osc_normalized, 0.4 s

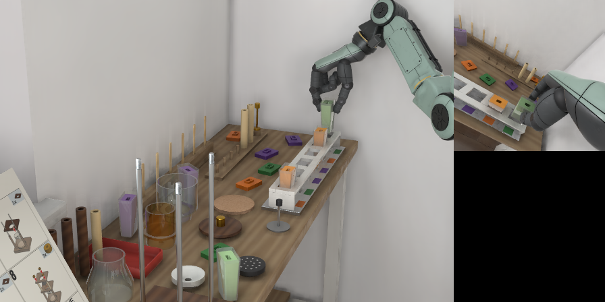R 566 137 124, -10 9 -99, 65 76 0, 11, tips 21 34 148, 21 75 150, 8 54 75, -13 52 67. Base. Camera -1054 955 681, 88 -30 -35, -32 -95 1

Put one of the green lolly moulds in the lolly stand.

[-0.006, 0.005, -0.061, 0.000, 0.000, 0.000, 1.00, 0.000, 0.000, 0.000, 0.000, 0.000, 0.000, 0.000, 0.000, 0.000, 0.000, 0.000, 0.000, 0.000, 0.000, 0.000]
